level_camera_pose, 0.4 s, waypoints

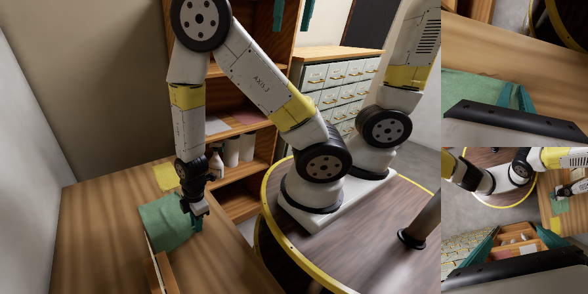R 219 5 712, 0 100 0, -86 0 -51, 110. L -77 599 440, 0 100 0, 55 0 -84, 20. Camera 1363, 1 53 85, 100 -1 0
R555501428500600500414500449110 L481650360500600500555500416020

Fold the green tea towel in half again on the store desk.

L480650361500600500555499416009
